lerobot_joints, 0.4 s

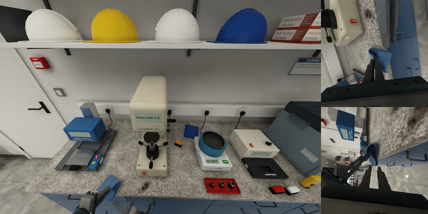R joints -5 7 -59 98 20 -19 68, 319 250 884, 38 87 -32, -13 -29 -95, 21. L joints 4 69 -74 136 -33 -61 3, 367 315 926, 74 -9 -67, -66 8 -75, 5. Torso joints 915. Camera 141 5 1658, 83 2 -56, 3 -100 0
{"right_j1.pos": -5.3, "right_j2.pos": 7.1, "right_j3.pos": -58.9, "right_j4.pos": 98.5, "right_j5.pos": 19.9, "right_j6.pos": -19.2, "right_j7.pos": 68.2, "right_grip.pos": 16, "left_j1.pos": 4.2, "left_j2.pos": 69.1, "left_j3.pos": -74.1, "left_j4.pos": 135.6, "left_j5.pos": -32.6, "left_j6.pos": -61.2, "left_j7.pos": 3.4, "left_grip.pos": 4, "t1.pos": 914.5}

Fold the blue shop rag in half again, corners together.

{"right_j1.pos": -5.4, "right_j2.pos": 7.1, "right_j3.pos": -58.9, "right_j4.pos": 98.5, "right_j5.pos": 19.9, "right_j6.pos": -19.2, "right_j7.pos": 68.1, "right_grip.pos": 16, "left_j1.pos": -0.1, "left_j2.pos": 66.8, "left_j3.pos": -76.8, "left_j4.pos": 129.6, "left_j5.pos": -50.6, "left_j6.pos": -60.0, "left_j7.pos": 12.7, "left_grip.pos": 0, "t1.pos": 914.4}
